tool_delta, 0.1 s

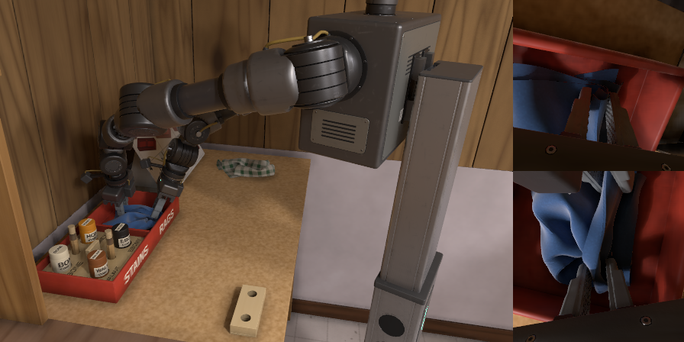R -287 649 1084, -42 90 -10, -23 0 97, 18. L -388 649 1096, -6 95 31, 16 -30 94, 19. Base. Camera 683, 1 42 91, 100 -3 0

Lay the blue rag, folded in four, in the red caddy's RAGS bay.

R500505496500500500500 L500506498 B500500500
